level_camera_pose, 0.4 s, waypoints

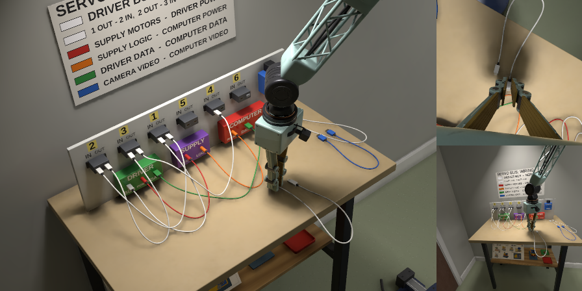R 74 1170 1246, -6 100 4, -57 0 -82, 12. Base. Camera 1198, -5 64 77, 100 8 0
R519793562494600504443500418012 B500500500

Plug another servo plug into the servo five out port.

R507754566495600505429500429000
